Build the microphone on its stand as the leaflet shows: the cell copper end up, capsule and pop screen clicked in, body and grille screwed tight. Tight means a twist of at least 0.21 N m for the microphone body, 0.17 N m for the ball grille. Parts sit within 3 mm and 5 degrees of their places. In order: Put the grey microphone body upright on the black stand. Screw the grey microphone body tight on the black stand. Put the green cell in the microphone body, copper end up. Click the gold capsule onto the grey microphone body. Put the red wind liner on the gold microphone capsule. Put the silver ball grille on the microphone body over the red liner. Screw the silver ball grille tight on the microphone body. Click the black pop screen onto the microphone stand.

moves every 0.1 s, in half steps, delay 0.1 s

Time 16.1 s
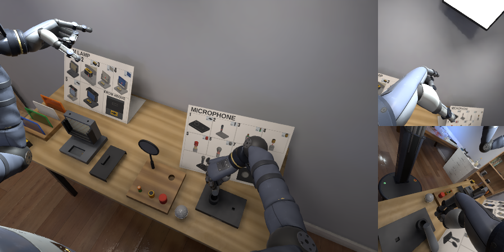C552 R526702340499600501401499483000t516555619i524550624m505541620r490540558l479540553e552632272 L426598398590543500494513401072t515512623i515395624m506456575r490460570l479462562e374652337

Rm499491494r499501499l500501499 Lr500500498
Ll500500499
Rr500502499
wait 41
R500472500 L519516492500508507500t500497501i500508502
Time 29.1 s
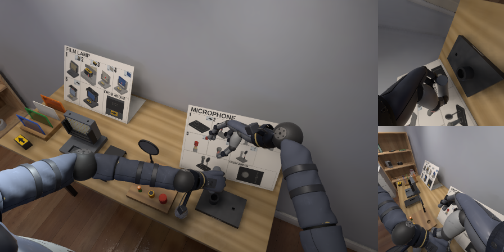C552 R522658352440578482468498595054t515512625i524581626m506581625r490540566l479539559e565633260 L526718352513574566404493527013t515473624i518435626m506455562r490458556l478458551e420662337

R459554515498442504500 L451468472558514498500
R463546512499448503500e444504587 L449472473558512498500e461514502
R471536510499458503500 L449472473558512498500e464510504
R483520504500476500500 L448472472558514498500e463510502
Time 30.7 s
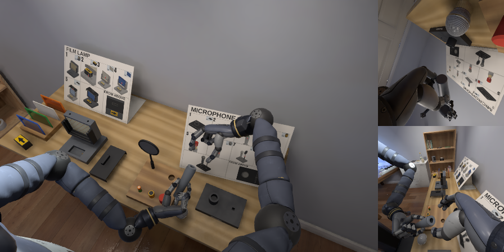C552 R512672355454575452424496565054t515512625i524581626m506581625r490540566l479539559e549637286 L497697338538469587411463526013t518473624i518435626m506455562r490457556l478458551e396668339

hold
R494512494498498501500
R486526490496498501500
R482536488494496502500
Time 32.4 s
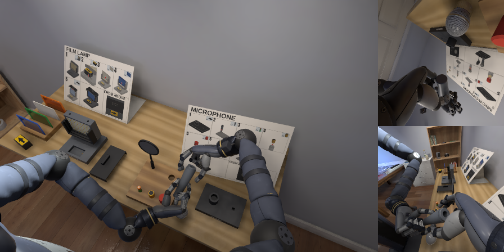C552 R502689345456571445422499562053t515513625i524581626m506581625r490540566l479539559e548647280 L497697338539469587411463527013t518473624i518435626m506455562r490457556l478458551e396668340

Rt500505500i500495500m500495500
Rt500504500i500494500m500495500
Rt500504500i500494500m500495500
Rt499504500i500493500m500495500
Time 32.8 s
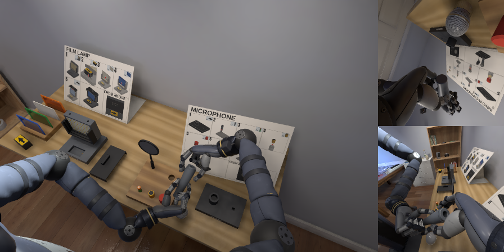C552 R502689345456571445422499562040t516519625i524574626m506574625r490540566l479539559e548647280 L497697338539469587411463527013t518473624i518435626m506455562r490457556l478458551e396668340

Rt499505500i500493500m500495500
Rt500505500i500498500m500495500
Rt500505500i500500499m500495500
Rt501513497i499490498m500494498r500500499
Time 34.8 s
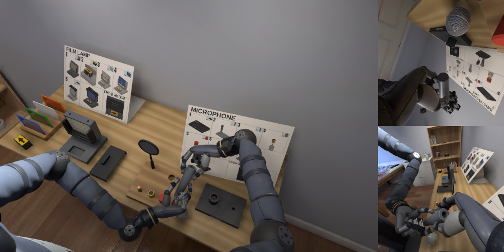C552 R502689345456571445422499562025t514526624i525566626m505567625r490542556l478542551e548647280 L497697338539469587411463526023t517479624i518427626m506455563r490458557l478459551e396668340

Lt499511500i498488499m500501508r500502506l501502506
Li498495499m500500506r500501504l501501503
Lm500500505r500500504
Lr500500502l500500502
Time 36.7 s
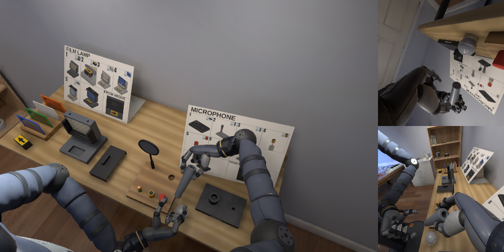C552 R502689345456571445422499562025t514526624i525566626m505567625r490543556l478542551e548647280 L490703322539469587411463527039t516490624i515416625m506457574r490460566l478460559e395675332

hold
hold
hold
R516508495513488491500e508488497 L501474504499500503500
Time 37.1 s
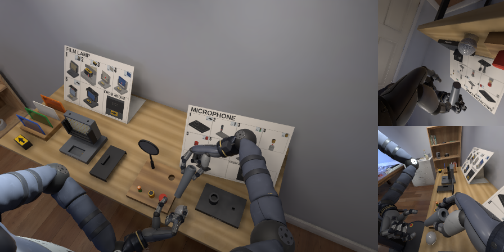C552 R502689345456571445422499562026t515526624i525566626m506567625r490543556l478542551e548647280 L490703321539469587411463527039t516490624i515416625m506457574r490460566l478460559e395675332

R534516490526476481500 L500446512497500507500
R542518487535470477500 L499424534493500514500
R543520486538468478500 L499414558490500521500e479440564
R543520486539466479500 L498418580485500524500e478422572
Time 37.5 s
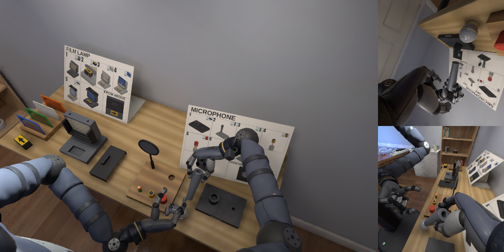C552 R511694343478588458410499544026t515526624i525566626m507567625r490543556l478542551e552644277 L490688329542478588415456529039t516490624i515416625m506457574r490460566l478460559e391667341

R545522485540466481500 L492428594483500525500e467414570
R545524485542468484500 L476434595487500516500e446414559
R544522483542468487500 L458436592489498505500e427418545
R540518484537472490500 L444438587492498498500
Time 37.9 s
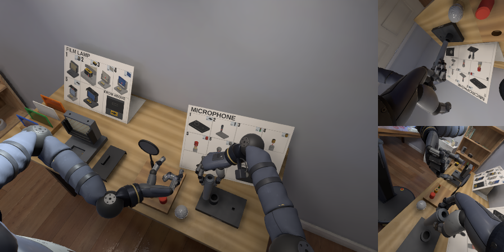C552 R521699341495598481403500524026t515526624i525566626m507567625r490543556l478542551e556644271 L486675347543491590421449533039t516490624i515416625m506457574r490460566l478460559e384652352

R532514486530476495500 L435438580493498497500
R517508494518486498500 L429438578495498496500
L428440576497500495500
L427442574502500489500e397442474
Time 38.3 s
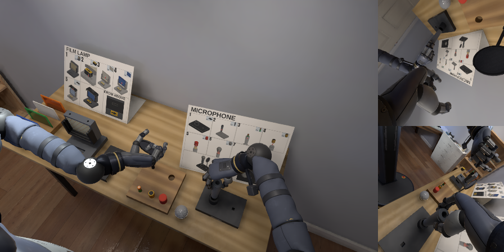C552 R527702339500600500400500510026t515526624i525566626m507567625r490543556l478542551e559644264 L472662364542495590419452535039t516490624i515416625m506457574r490460566l478460559e363636356

L423444572510498482500e398456461
L423446569517498479500e407480449
L427448564523500480500e416490445
L435456554521500484500
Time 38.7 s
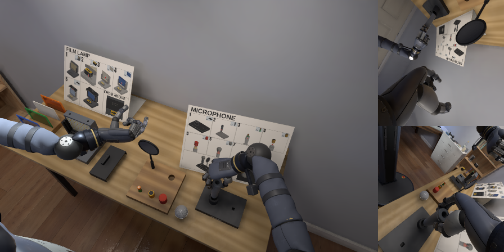C552 R527702340500600499400500510026t515526624i525566626m507567625r490543556l478542551e559644264 L455649380540482590414460531039t516490624i515416625m506457574r490460566l478460559e341627347

L445464548517500489500
L459472536510500493500
L471480526505500497500
L484488513
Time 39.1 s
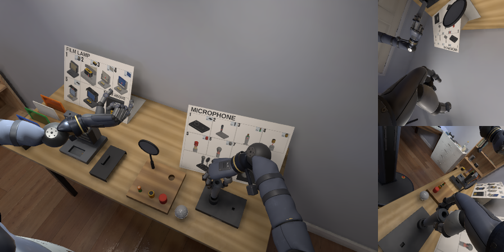C552 R527702340500600499400500510026t515526624i525566626m507567625r490543556l478542551e559644264 L444641389539470587411464527039t516490624i515416625m506457574r490460566l478460559e328624337

hold
hold
Rt505533487i496479492
R500500500
R500504500497500499500
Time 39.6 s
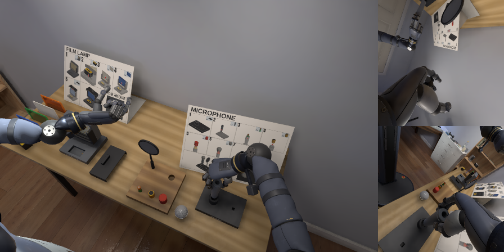C552 R527702340500600499400500510026t515526624i525566626m507567625r490543556l478542551e559644264 L443640390539469587411464527039t516490624i515416625m506457574r490460566l478460559e328624337

R500508500493500500500
R501510502493500500500
R501510502496500501500
R501510502
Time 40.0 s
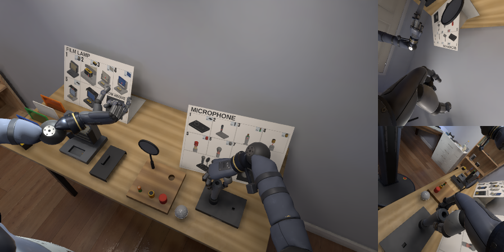C552 R527703340500600496400501510026t516525624i525566626m507566625r490543556l478542551e558645266 L443641390539469587411464527039t516490624i515416625m506457574r490460566l478460559e328624337

R502510499
R501510497
R499510498
R500510500
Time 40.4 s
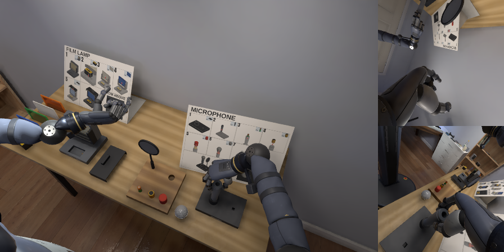C552 R527706340500600495400501510026t516525624i525566626m507566625r490543556l478542551e557646267 L443640390539469587411464527039t516490624i515416625m506457574r490460566l478460559e328624337

R500510500
R500510500
R500510500
R500508500
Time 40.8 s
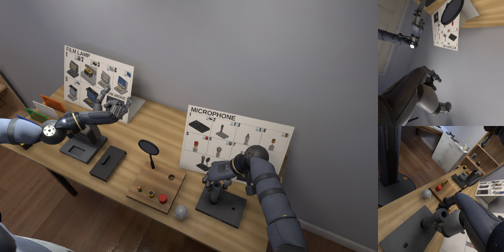C552 R527708340500600495400501510026t516525624i525566626m507566625r490543556l478542551e556647267 L443641390539469587411464527039t516490624i515416625m506457574r490460566l478460559e328624337

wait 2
Rm499486495
hold
R501500497
R501502497i496479492
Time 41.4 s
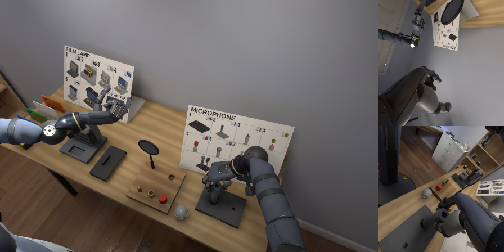C552 R527710340500600495400500510026t515525624i524566626m506566625r490543556l478542551e556647267 L443640390539469587411464527039t516490624i515416625m506457574r490460566l478460559e328624337

hold
Rt506537484i496477491m500484493
Rt507541482i496475490m500482492
Rt507544478i496473488m500480490
Rm500480491
R500502500500528500500
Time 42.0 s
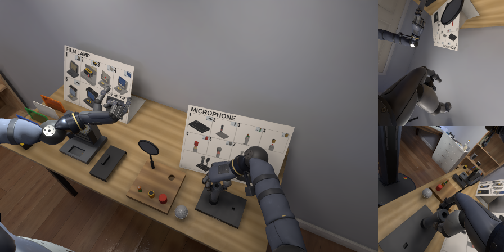C552 R527710340500600495400501510026t515525624i520567626m506566625r490543556l478542551e556647267 L443641390539469587411464527039t516490624i515416625m506457574r490460566l478460559e328624337

R500502500500568500500i500473489e526496440
R502502499500592500500
R502502499500596500500
R501502497502594499500
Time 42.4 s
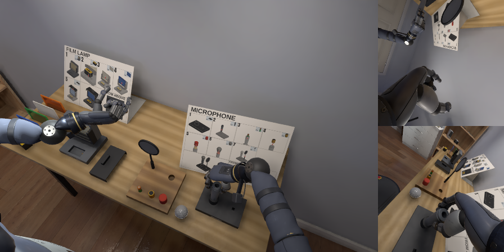C552 R527710340498600495423502564025t515526624i526565626m508567625r490543556l478542551e561646253 L443640390539469587411464527039t516490624i515416625m506457574r490460566l478460559e328624337

R498500497503588501500t506544479i494473489e509506441
R498500497501584502500e492534448
R497500499501586502500e468568454
R500500500500592500500t513544478i488478489m497477490e451582465
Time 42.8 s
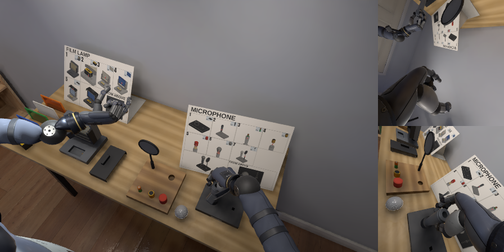C552 R527710340495600497477501597021t508527623i532559624m509568625r490543556l478542551e560653242 L443641390539469587411464527039t516490624i515416625m506457574r490460566l478460559e328624337

R502500499502598499500t516543479
R502500499502602499500t517543478i488478489
R503500501500604500500
R502500499500604500500t516544478i489475488
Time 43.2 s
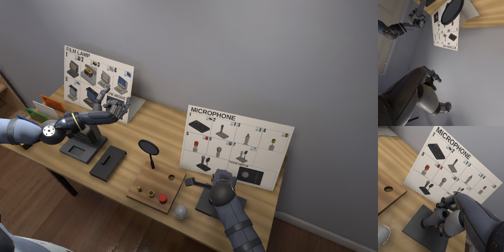C552 R527710340495600502549501587022t511527624i532560625m509568625r490543556l478542551e548669242 L443640390539469587411464527039t516490624i515416625m506457574r490460566l478460559e328624337

R500498500501604497500
R500498500499604498500t516544478i489474487
R499500498500574500500
Rt508545477i494472487m498481491
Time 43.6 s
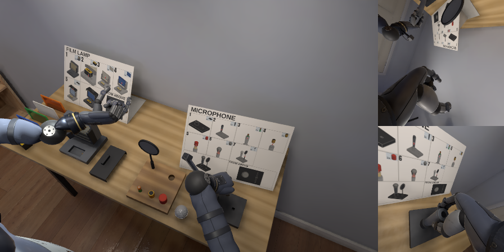C552 R528710339497600505593501536025t521525624i526565626m507565625r490543556l478542551e532679253 L443641390539469587411464527039t516490624i515416625m506457574r490460566l478460559e328624337

R497498502500506500500
Rt502545478m499483492
Rt500542482i497474490m500485493
Rt499520494i499488496m501493497
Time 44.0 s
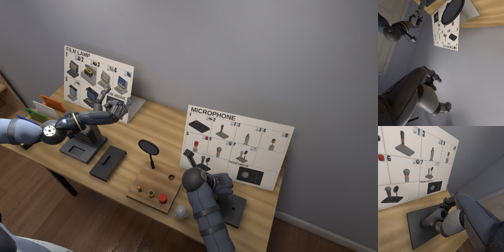C552 R528710339498600505594500533024t525526624i523566626m504563625r490543556l478542551e531679254 L443640389539469587411464527039t516490624i515416625m506457574r490460566l478460559e328624337

R498498504500496500500t500499500i499500500m501501500
R498498504496486498500t501498500i499502500m501502500
R499498506492474495500t501497500i499502500m500503500e522486500
R497500507493446497500t500497500i499503500m500503500
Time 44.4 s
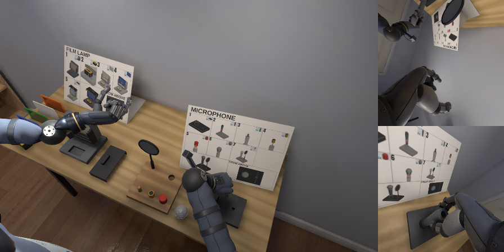C552 R528710340500600502590500543030t524523624i524569626m505566625r490543556l478542551e533678254 L443640390539469587411464527039t516490624i515416625m506457574r490460566l478460559e328624337

R498500504496414498500t497493500i499508500m500509500r500499502l500499501
R499500498499396498500t494493500i500508499m501513500r500498506l501498505e581448438
R499498496501392502500t493496500m502509500r500499505l500498504
R501498497499392503500t494499500m501502500r500499503l500500504
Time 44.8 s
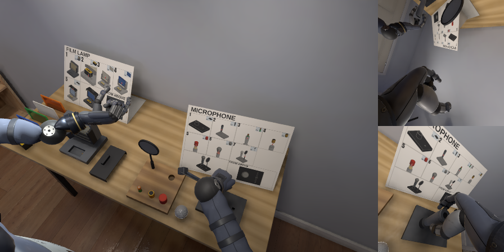C552 R527710340501600499549500587045t520516625i524576626m505577625r490541560l478540554e544671246 L443641390539469587411464527039t516490624i515416625m506457574r490460566l478460559e328624337

R500500500499392503500r500498504l500499504e568422480
R500500500501398502500t498501500l501499504
R500498500501410502500e547424517
R500498500501416502500r500500502e539424534
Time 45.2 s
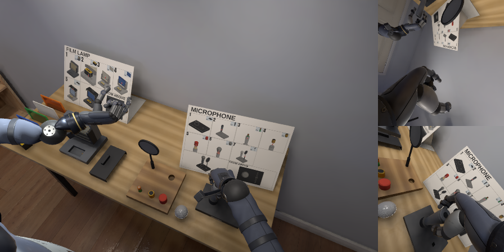C552 R526711340501600499467502594046t515516625i524577625m506577625r490539564l479539559e561652243 L443640390539469587411464527039t516490624i515416625m506457574r490460566l478460559e328624337

R506496501501420502500m501500500r500501501l500500501
R506498501501420502500r500501501
R500498500499414503500
R500498500499404503500e482500571
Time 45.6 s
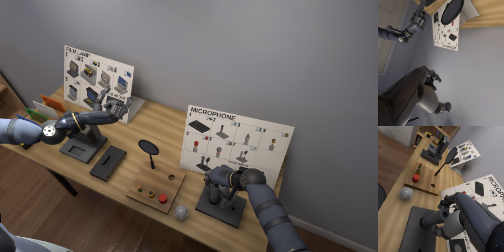C552 R527710340501600500418501557045t515517624i524577625m507577625r490540566l479539560e562647252 L443640390539469587411464527039t516490624i515416625m506457574r490460566l478460559e328624337

R498500501500394500500
R498500501500392500500
R499498498497392499500
R501498497499390498500
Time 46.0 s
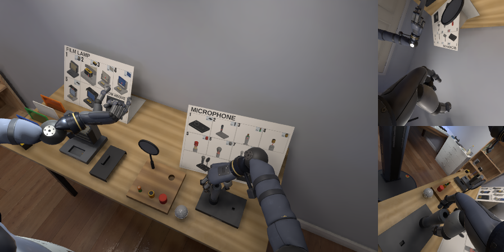C552 R527710340500600500402500482045t515517625i524577625m507577625r490540566l479539560e554646272 L443641390539469587411464527039t516490624i515416625m506457574r490460566l478460559e328624337

R500498500499412498500
R500500500499454498500
R502500499
hold
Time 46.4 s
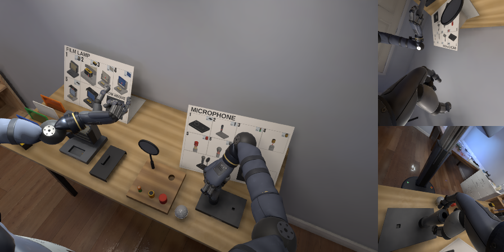C552 R527710340500600501417500444045t515517624i524577625m507577625r490540566l479539560e549645281 L443641390539469587411464527039t516490624i515416625m506457574r490460566l478460559e328624337

hold
hold
Rt500503500i500497500m500497500
Rt500505500i500495500m500495500
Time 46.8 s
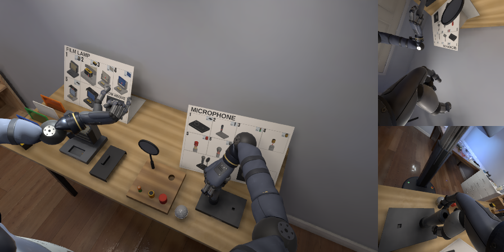C552 R527710340500600500417500444044t515517625i524577625m507576625r490540566l479539560e549645281 L443641390539469587411464527039t516490624i515416625m506457574r490460566l478460559e328624337

Rt500505500
Rt500505500i500496500m500495500
Rt500504500i500496500m500495500
Rt500499500i500496500m500495500
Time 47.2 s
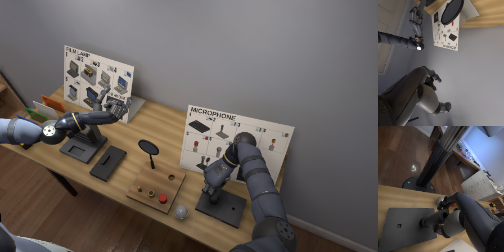C552 R527710340500600500417500444034t515522625i524571625m507571625r490540566l479539560e549645281 L443640390539469587411464527039t516490624i515416625m506457574r490460566l478460559e328624337

Rt500499500i500496500m500495500
Ri500496500m499500500
R500500500500502500500i500496500m500501500
R503500501500516500500i500496500e509496492
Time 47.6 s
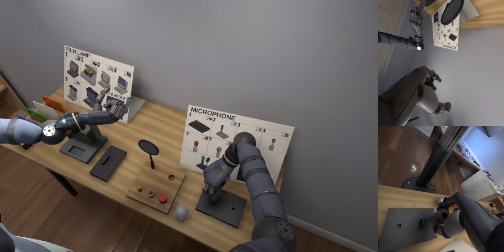C552 R527710340500600500417500444031t515521625i524567625m506568626r490540566l479539560e549645281 L443640390539469587411464527039t516490624i515416625m506457574r490460566l478460559e328624337

R501500502500536500500t500510498i499497499m500495498l500500499
R500500500500564500500t501518496i499493498m499491497r500500497l501500497
R500502500500592500500t502521494i498491497m499489496
R501500502500604500500m500491497r500500497l501501497e544506407
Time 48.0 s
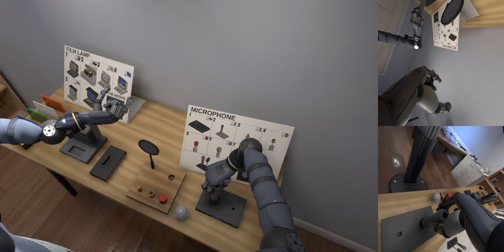C552 R527710340501600500403500478027t515524624i524566625m506567625r490540564l479539558e552646275 L443641390539469587411464527039t516490624i515416625m506457574r490460566l478460559e328624337

R501500502501606502500t502522494i498489497m500490497r500500497l501500497
R500500500503602501500t502524493i498487496m500488496r500500497l500500498
R500500500502598499500t502527492i498486496m500487495r500500497l500500498
R501500502500592500500r500500497l500500498
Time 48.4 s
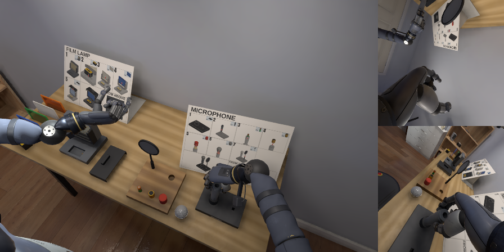C552 R527710340501600499420501560027t515525624i524566625m506567625r490540560l479539554e562646252 L443640389539469587411464527039t516490624i515416625m506457574r490460566l478460559e328624337

R500500500501586502500t503527491l500501498e508504450
R500500500503582501500r500501498l500501498e489534454
R498500501500584500500e468568459
R498500501500588500500e443592468
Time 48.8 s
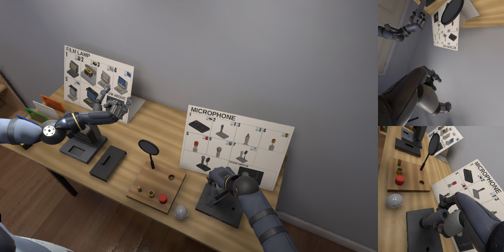C552 R527710340500600500463500593026t515525624i524566625m507567625r491540558l479540552e562649244 L443640390539469587411464527039t516490624i515416625m506457574r490460566l478460559e328624337

R500500500500596500500r499501499l500501499e431596483
R500500500500604500500
R501500502499608498500
R501500502499608498500r500502499
